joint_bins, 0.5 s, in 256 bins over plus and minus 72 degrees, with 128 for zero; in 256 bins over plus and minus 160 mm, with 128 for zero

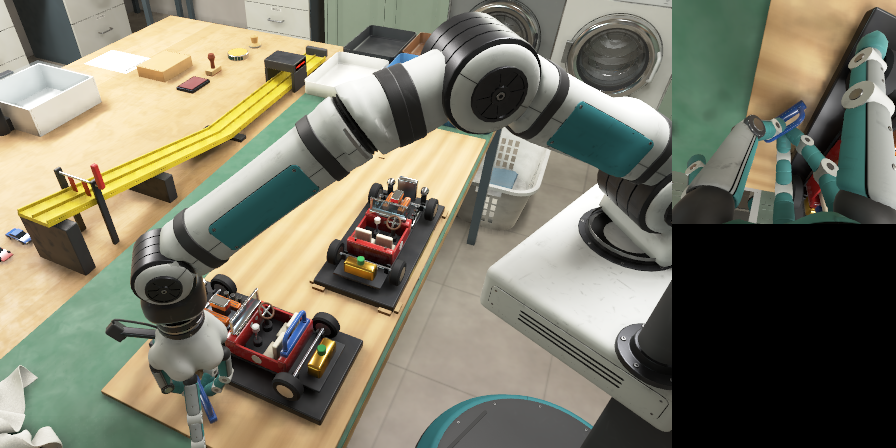R joints -62 52 72 0 56 164, 366 586 52, 0 0 -100, -21 -98 0, 4, tips 0 -10 147, 107 -34 135, 6 7 147, -6 8 147, -109 -36 132. Torso joints 687. Base. Camera -86 715 730, 57 -50 -65, -66 -75 0

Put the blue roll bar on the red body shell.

128 121 128 128 134 128 0 128 128 128 121 130 133 127 127 127 129 127 127 134 130 133 128 128 128 128
